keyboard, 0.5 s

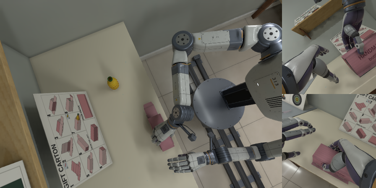R 122 928 -79, 16 94 -30, -88 -1 -48, 63, tips 15 12 124, 21 91 128, 4 88 125, -13 88 122, -28 90 108. L 169 908 -173, -80 58 -15, 58 81 7, 96, tips 15 12 123, 21 -104 125, 4 -105 125, -13 -105 122, -28 -102 103. Camera 989, 0 99 16, 100 0 0

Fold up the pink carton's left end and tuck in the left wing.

R> z28 thumb 1 -33 0 index 0 11 -2 middle -1 25 1 ring 0 15 0 little 0 13 -6 L> x4 thumb 0 -4 1 index 0 4 0 middle 0 2 0 ring 0 3 0 little 0 1 1
